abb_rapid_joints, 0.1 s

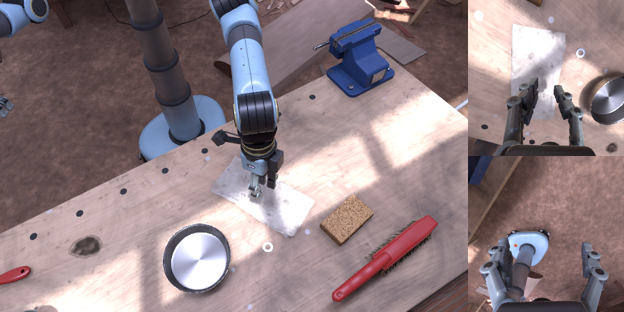R joints 29 0 86 0 -115 0, 515 -241 980, 0 0 -100, 0 -100 0, 104. L joints 43 32 47 22 -85 55, 566 562 958, 14 7 -99, 96 -25 12, 28. Torso joints 585. Camera 880 651 1626, -49 -22 -85, -28 96 -9
T_ROB_R: MoveAbsJ [29.4,0.0,86.0,-0.1,-115.1,0.0], vmax, fine, tool0;
T_ROB_R: g_MoveTo 104.0;
T_ROB_L: MoveAbsJ [43.0,31.6,46.6,22.0,-84.8,54.9], vmax, fine, tool0;
T_ROB_L: g_MoveTo 28.2;
Set_torso [585.0];

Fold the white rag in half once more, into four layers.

T_ROB_L: MoveAbsJ [43.3,30.9,47.2,21.5,-88.9,47.0], vmax, fine, tool0;
